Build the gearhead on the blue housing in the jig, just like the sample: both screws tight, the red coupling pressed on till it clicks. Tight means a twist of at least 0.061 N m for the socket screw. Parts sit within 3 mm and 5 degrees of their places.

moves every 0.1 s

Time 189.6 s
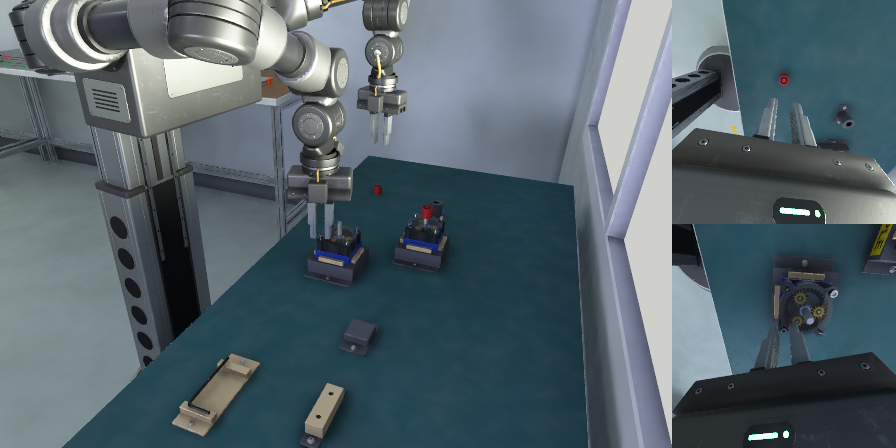C528 R498614444501600500599499489016e469515400 L533599535500600500584500446020e548506588

hold
hold
hold
hold
R500500500500506500500
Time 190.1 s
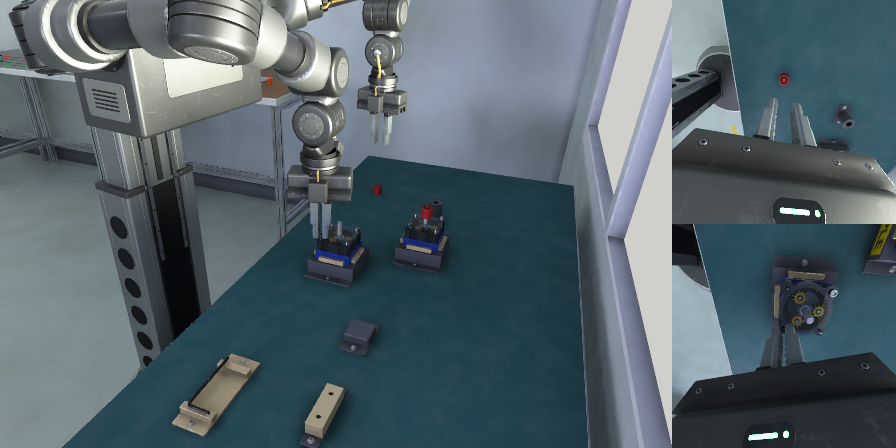C528 R498614444501600500599499489006e469515400 L533599535500600500584500446020e548506588

R500500500500513500500
R500500500500518500500
R500501500500520500500
R500500500500498500500
hold
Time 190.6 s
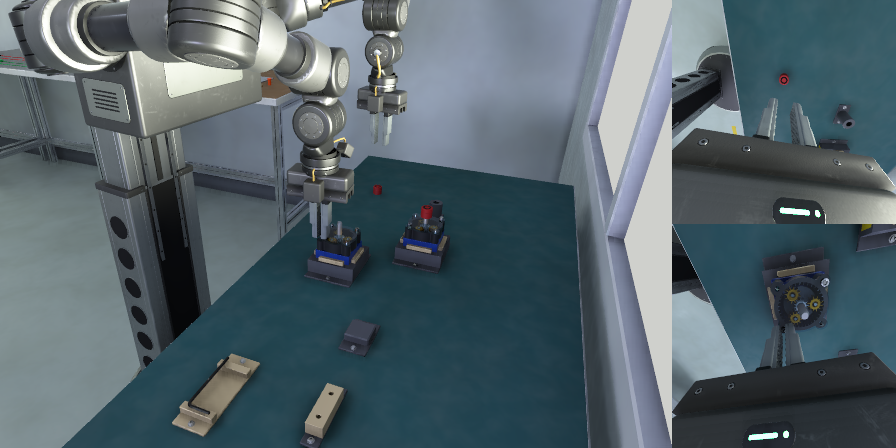C528 R498614444501600499594499467006e469516399 L533599535500600500584500446020e548506588

hold
hold
hold
R500500500500500500514 L500500500500500500520
R500500500500500500510
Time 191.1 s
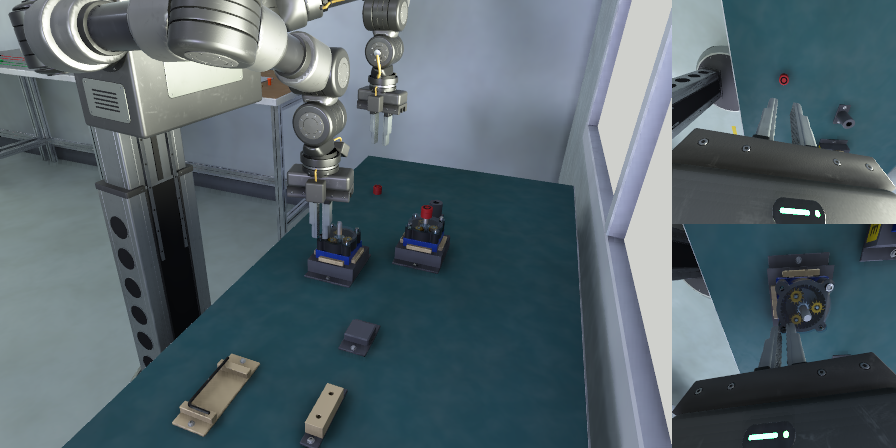C528 R498614444501600499597499477016e469516399 L533599535500600500584500446020e548506588

hold
hold
hold
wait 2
R500496500 L500497500
R500491500 L499494500
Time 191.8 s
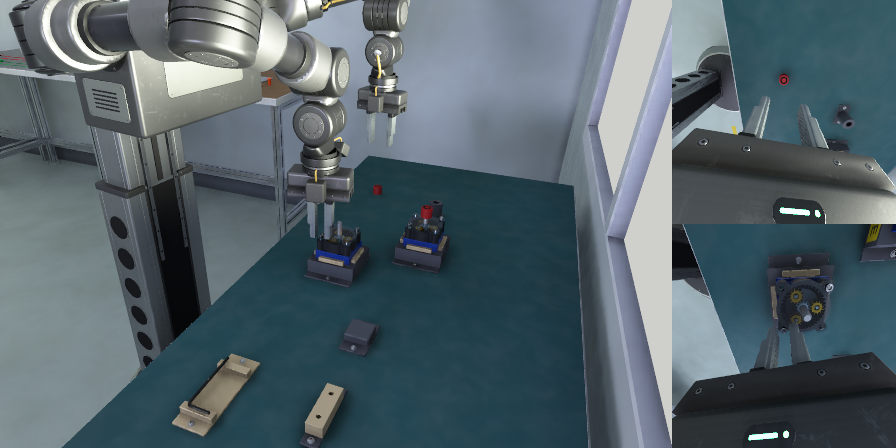C528 R498613444501600499597499478016e469516399 L533598535500600500584500446040e548505588

R500481500 L499493500
R499474499 L500497500
R495471493 L500509501
R489474484 L500522501
R482481472e474482475 L500534501
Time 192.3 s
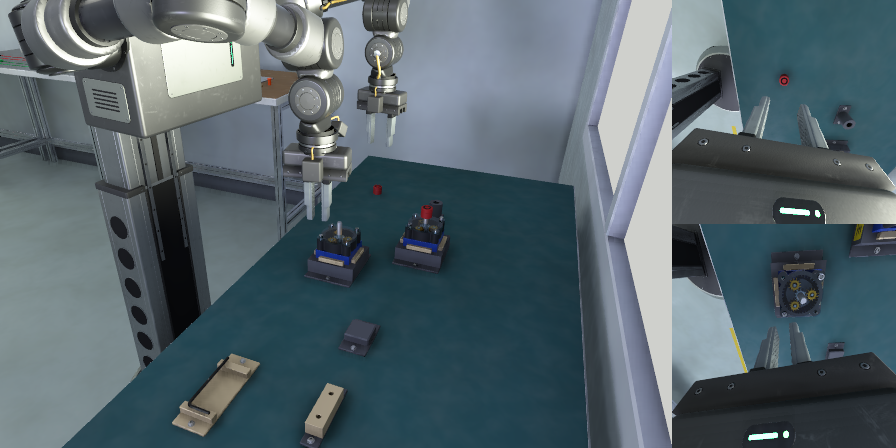C528 R497604443501600499597499477016e465508396 L533599535500600500584500446040e549507588

R475489461e466487467 L500539499
R469496452e459493461 L499539499
R466498449e455498460 L499534499
R465499447e450500460 L499526500
R465499447e447501463 L500518501
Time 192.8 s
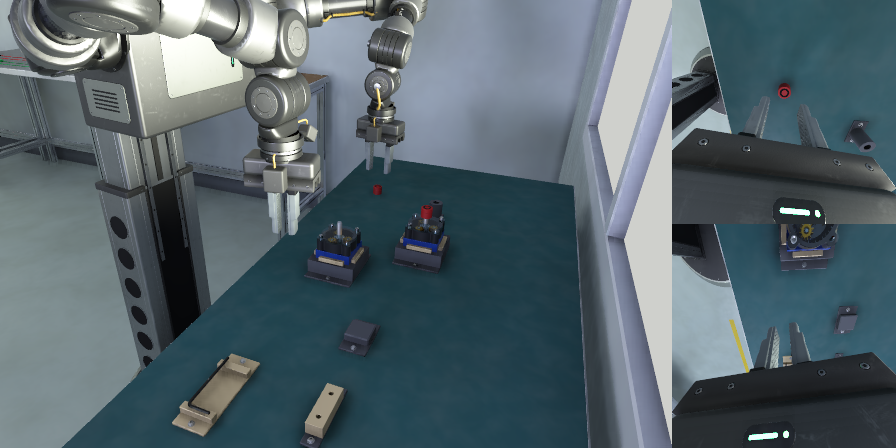C528 R482599420501600500597499478016e445505379 L533618535500600500584500446040e552520584

R465500447e445502467 L500509501
R465499448e444502471
R467499450e446503477
R471498455e451503482
R478499466e462504488
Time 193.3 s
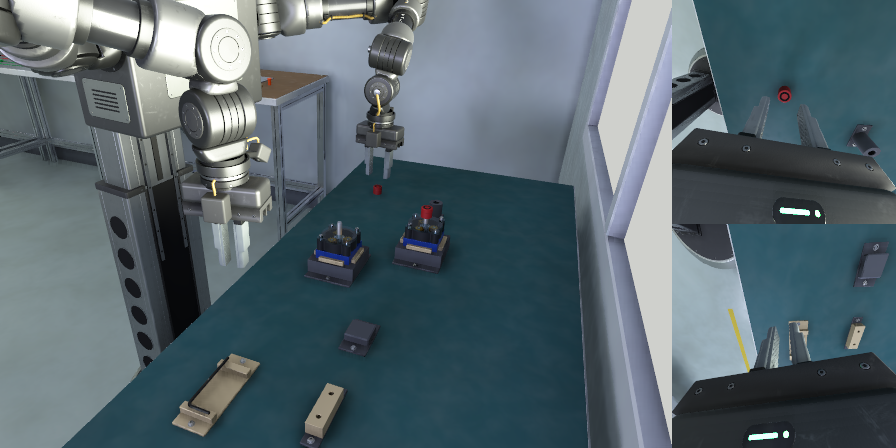C528 R468599398501600500597499478016e419506366 L533620535500600500584500446040e552521585

R485499478e475502493
R492500489
hold
hold
hold
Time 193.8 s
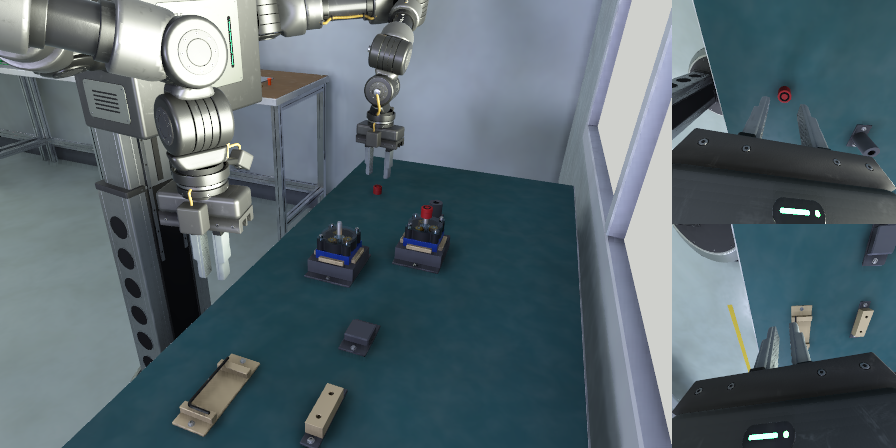C528 R462599389501600500597499478016e412507364 L533620535500600500584500446040e552521585

L500504500
L500509500
L501516500
L501520501
L501520501
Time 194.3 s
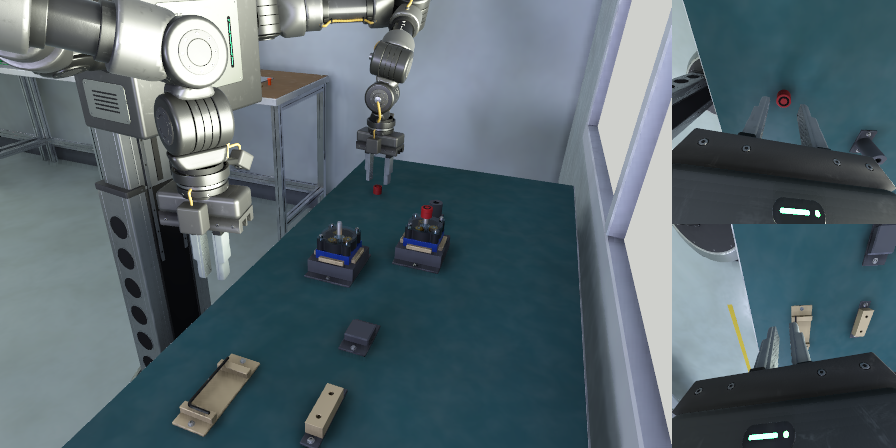C528 R462599389501600499597499478016e412507364 L533624535500600500584500446040e552525584

L500517500
L500512500
L499508500
hold
hold
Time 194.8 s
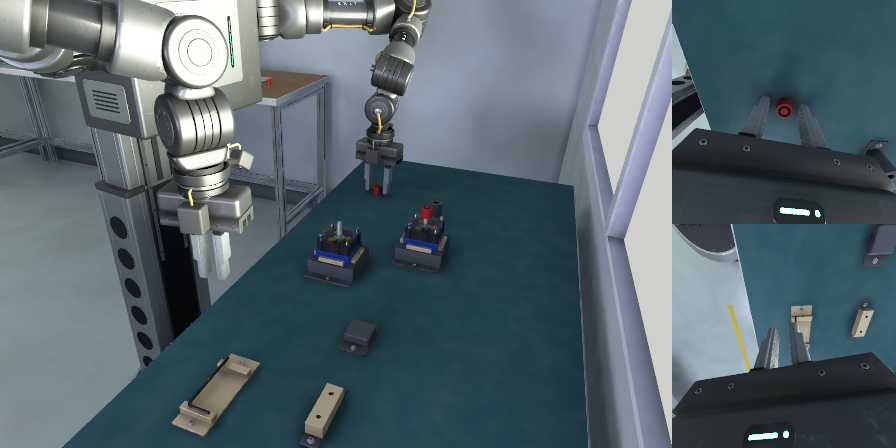C528 R462599390501600499597499478016e412507364 L533631535500600500584500446040e552530583

hold
L500500500500500500460
hold
hold
hold
hold
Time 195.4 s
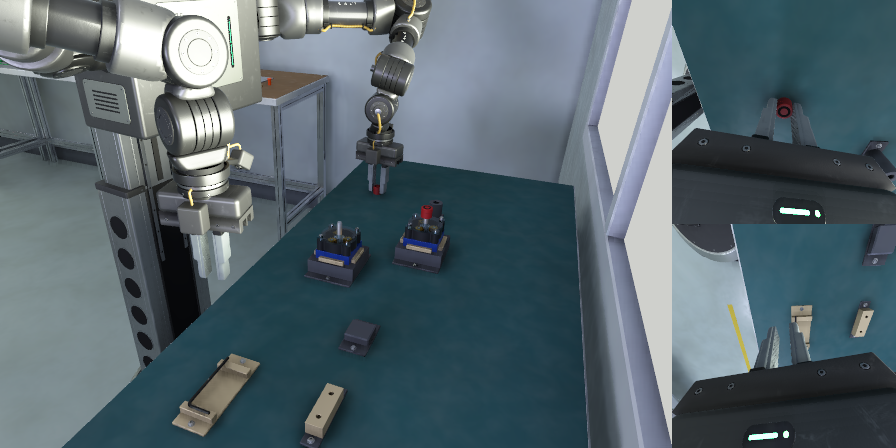C528 R462599390501600499597499478016e412507364 L533631535500600500584500446021e552530583

hold
L500499500
L500496500e501494499
L500491499
L499483497
L498478493
L494475482
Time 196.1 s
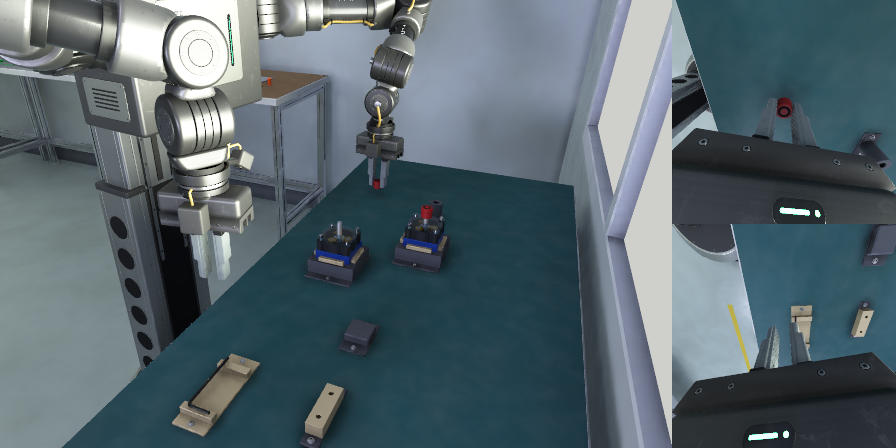C528 R462599390501600499597499478016e413506364 L533625534500600500584500446020e552525583

L491477470
L486480457
L484483448e501485440
L483485443e498485437
L483485443e494487439
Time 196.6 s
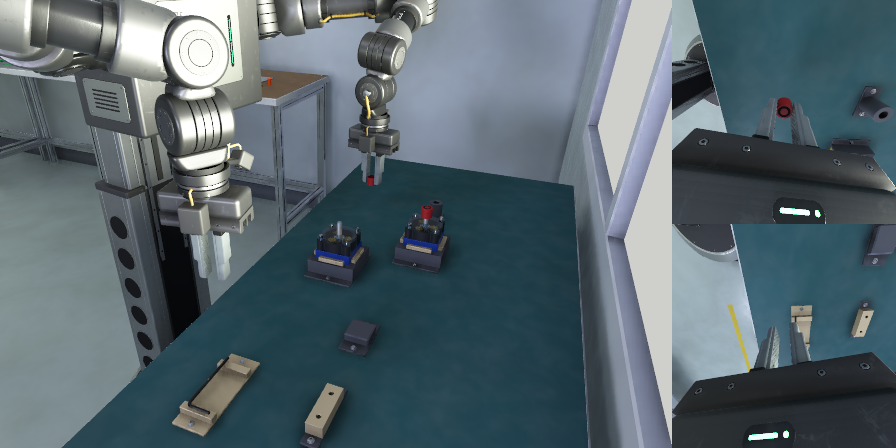C528 R462599389501600499597499477016e413507364 L527616514500600500584500446020e553518560

L482486444e490489442
L483486444
L483486443
L483485442
L483486443
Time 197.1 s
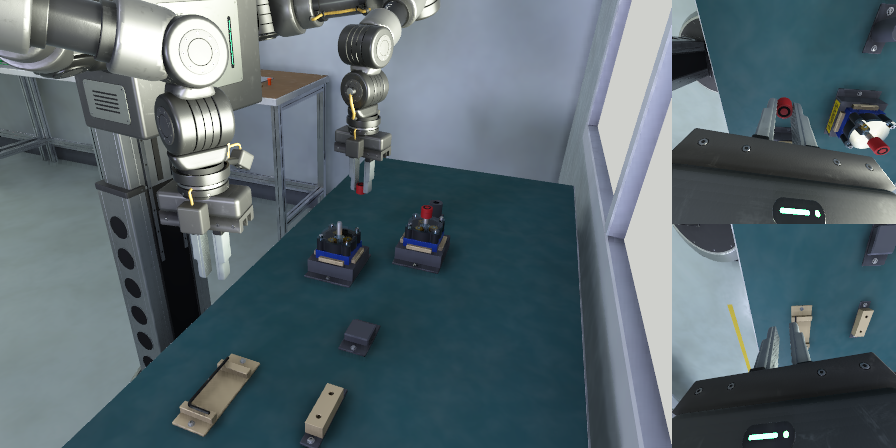C528 R462599390501600499597499478016e412507364 L518609486500600500584500446020e546513532

L483485443
L483485443
L483486444
L484489447
L485492452
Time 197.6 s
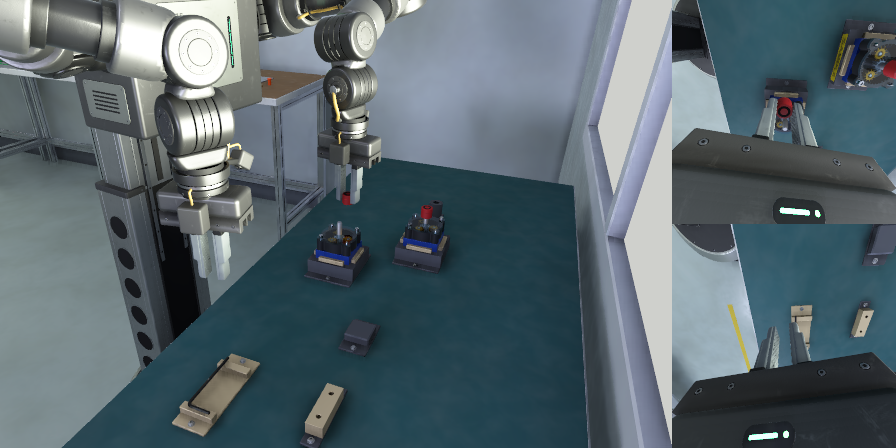C528 R462599389501600499597499478016e412507364 L510603459500600501584500446020e534510510

L488499464
L492505476
L497509489
L500508496
hold
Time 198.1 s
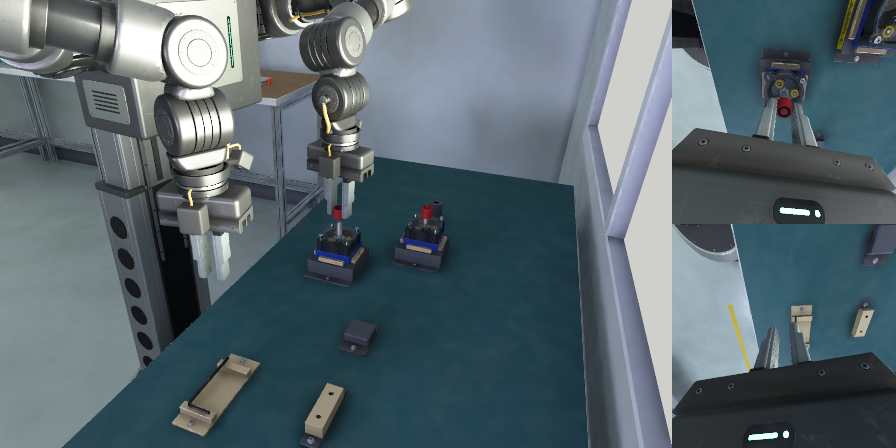C528 R462599389501600499597499478016e412507364 L506604448500600500584500446020e526513501

hold
L499500500
hold
hold
hold
L500502500
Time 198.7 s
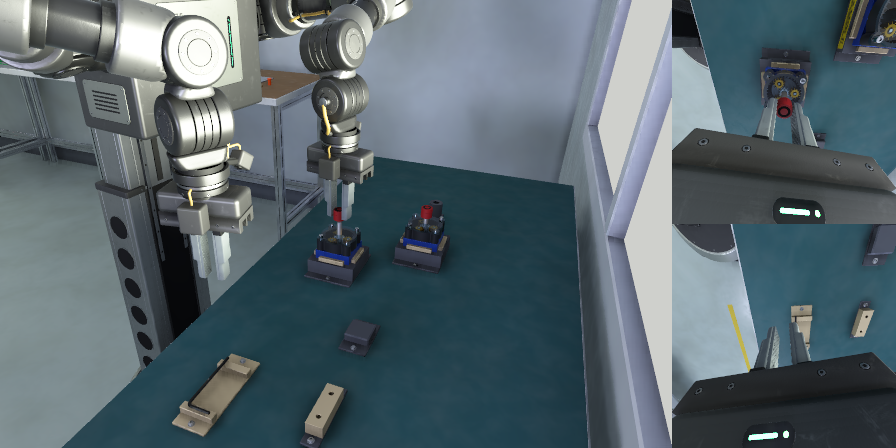C528 R462599389501600500597499478016e412507364 L506605448500600500584500446020e526513501

L500503500
L500505500
L500505500
L500505501
L500505501
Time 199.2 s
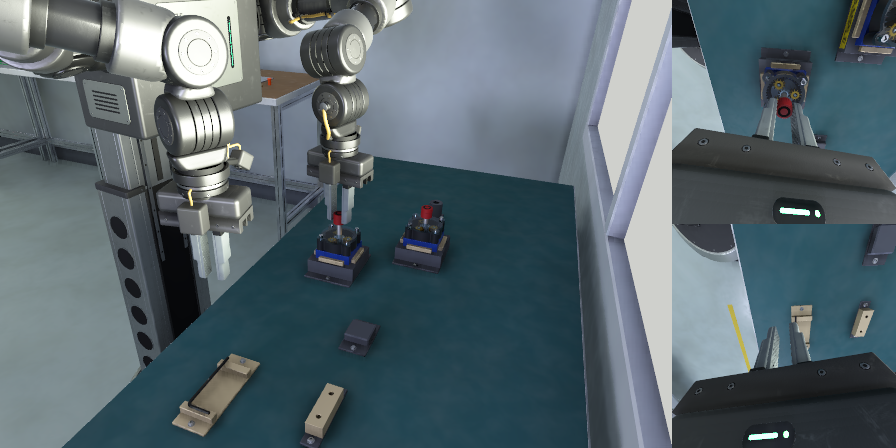C528 R462599389501600500597499478016e412507364 L506607448500600500584500446020e526514501

L500505501
L500506500
L499507500
L499506500
L500499500
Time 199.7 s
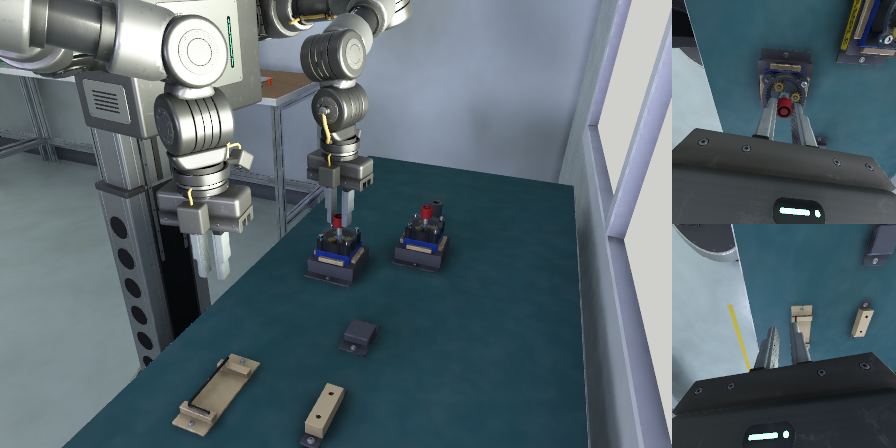C528 R462599390501600499597499478016e412507364 L506608448501600500585499447020e526515500

hold
hold
L500500500
hold
hold
hold
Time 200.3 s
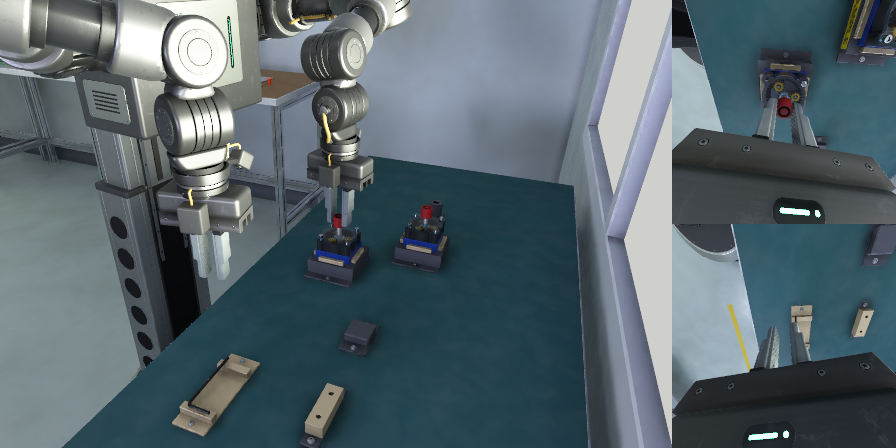C528 R462599390501600499597499478016e412507364 L506608448500600500584500446020e527515500

L499501500
L499503500
L500504500
L500506500
L500508500
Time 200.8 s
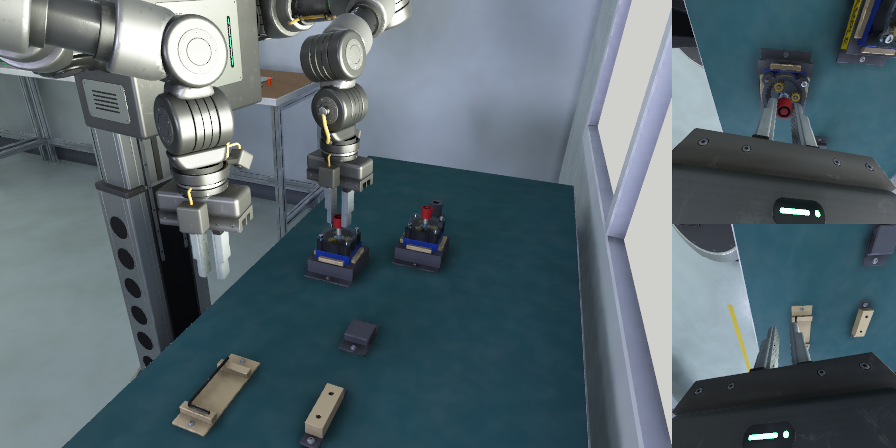C528 R462599390501600499597499478016e412507364 L506609448501600500584499446020e526516500

L499509500
hold
hold
L500500500500500500500
hold
hold
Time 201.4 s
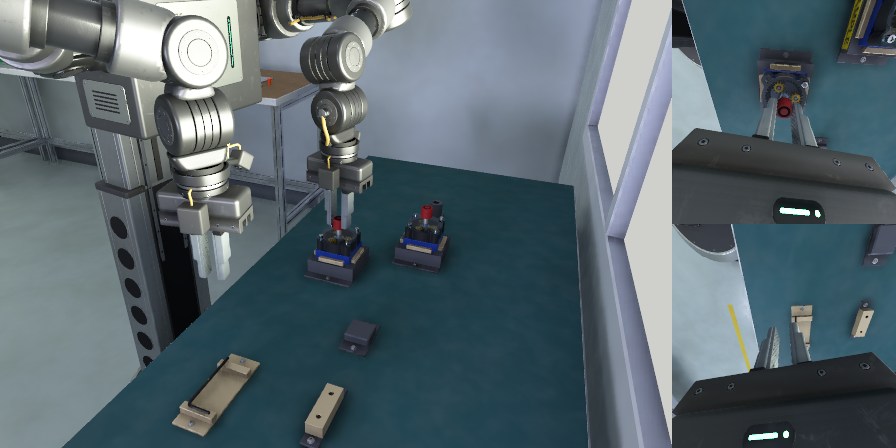C528 R462599389501600500597499478016e412507364 L506609448501600500584499446020e526516500

hold
hold
L500500500500500500515
L500500500500500500511
hold
hold
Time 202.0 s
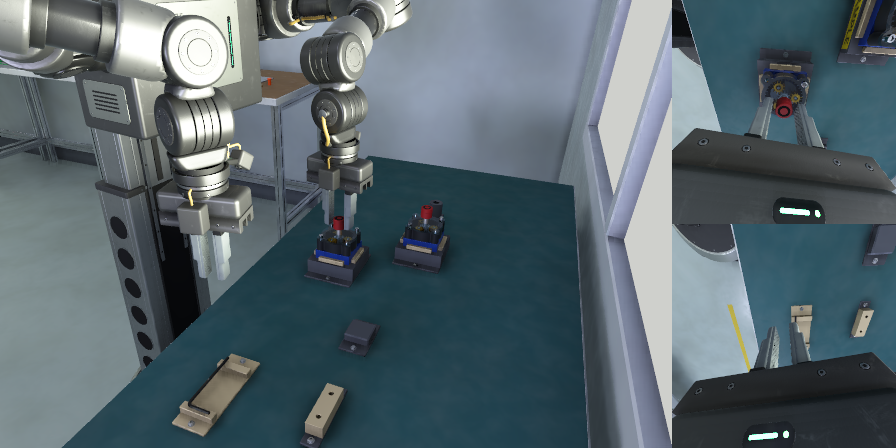C528 R462599389501600500597499478016e412507364 L506609448501600500584499447031e526516500

hold
L500498501
L500492501
L499482501
L501473504
L506469510e504472513
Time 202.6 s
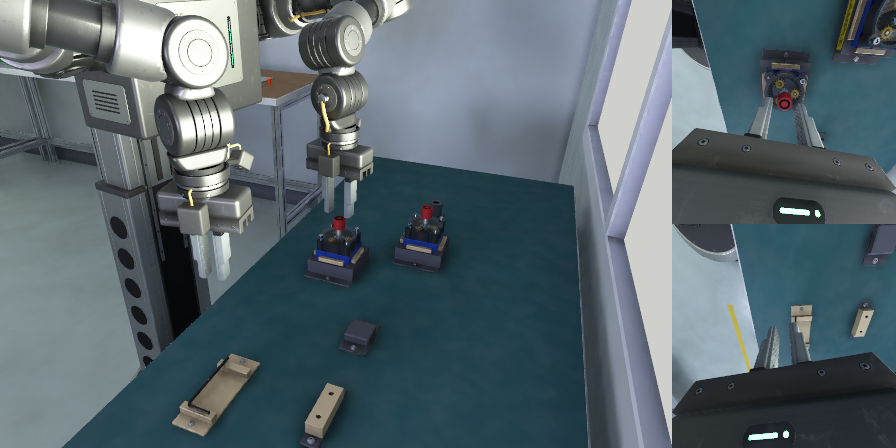C528 R462599389501600500597499478016e412507364 L506602449501600500584499446031e527512501

L512471521e510467522
L520475533e518471533
L525479542e524479541
L526484544500500501500e525485544
L522488538
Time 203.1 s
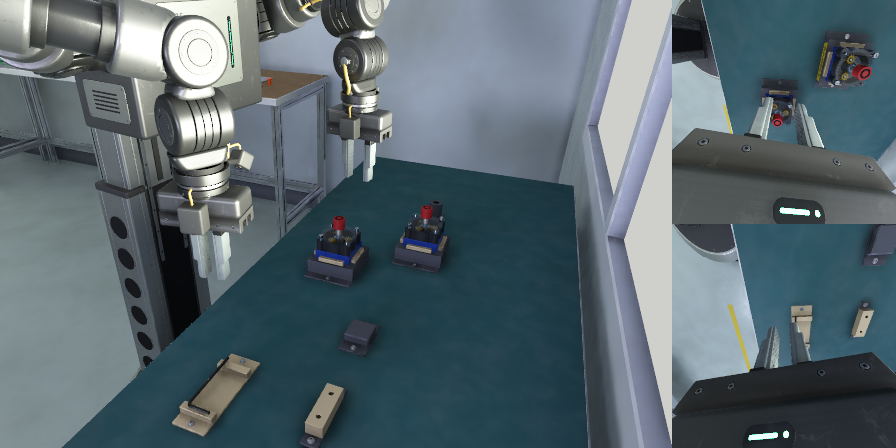C528 R462599390501600500597499478016e412507364 L517591466500600499584499446031e535500517

L516491528
L510495516
L504498507
hold
hold
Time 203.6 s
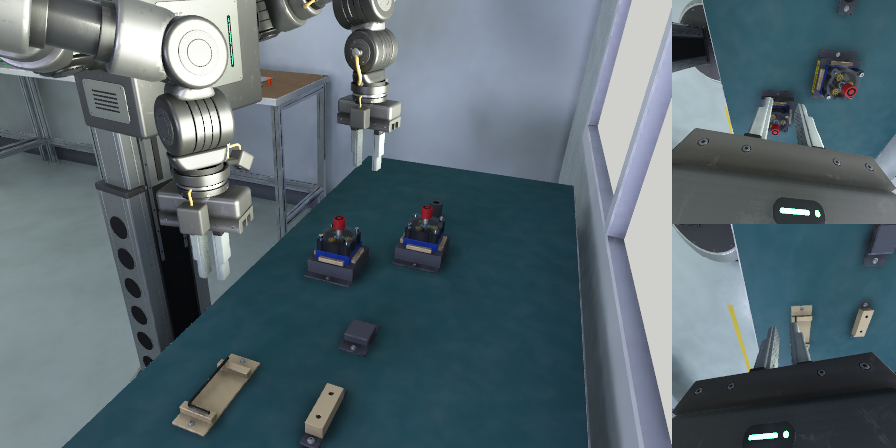C528 R462599389501600500597499478016e412507364 L520590471500600500584500446031e539498526

hold
hold
hold
hold
hold
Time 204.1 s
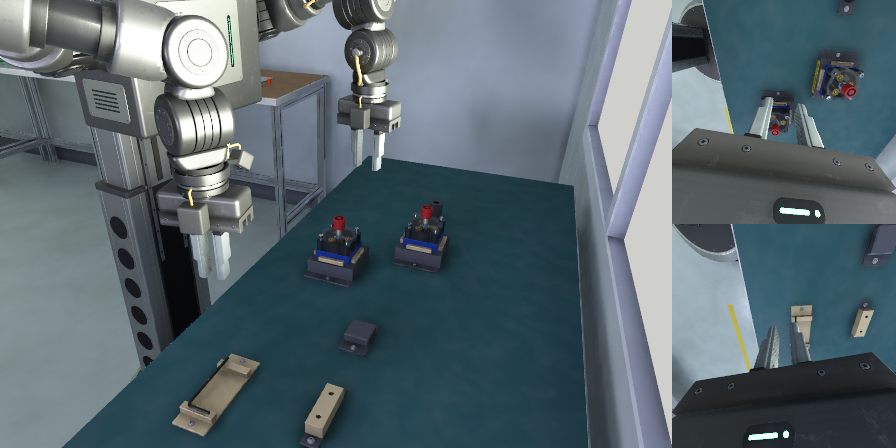C528 R462599389501600500597499478016e412507364 L520590472500600500584500446031e539498525

hold
hold
hold
hold
hold
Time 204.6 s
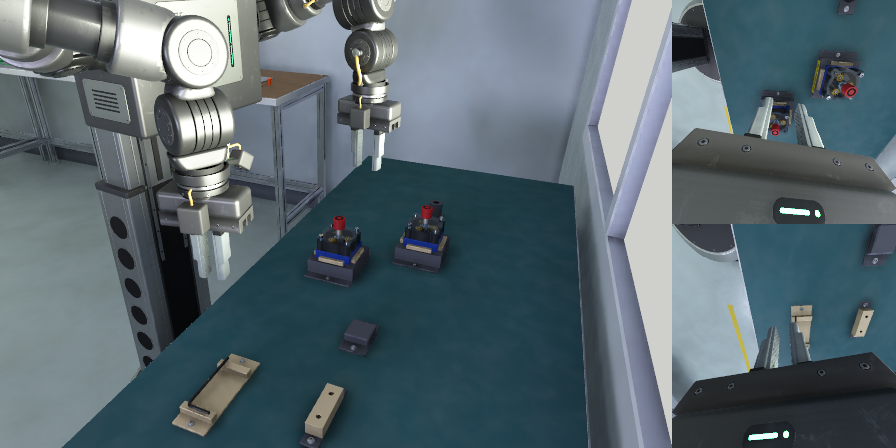C528 R462599389501600500597499478016e412507364 L520590471500600500584500446031e539498525

done
